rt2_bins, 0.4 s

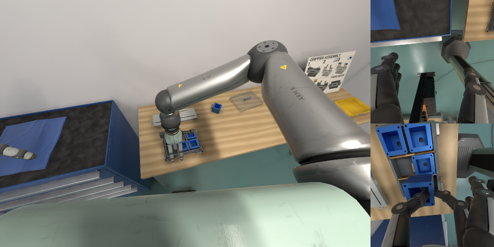R 400 32 129, 0 -1 -100, -99 -12 0, 3, tips 0 -12 144, 23 78 145, 0 8 145, -23 78 145. L 266 475 407, 0 0 -100, 0 -100 0, 126, tips 0 76 145, 23 -74 147, 0 -74 147, -23 -74 147. Base. Camera 125 -2 720, 56 -4 -83, -7 -100 0

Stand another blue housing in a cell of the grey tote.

0 119 143 106 129 129 138 255 128 128 128 128 128 128 128 128 128 128 128 128 128 128 128 128 128 128 0 128 128 128 128 128 128 128 128 128 128 128 128 128 128 128
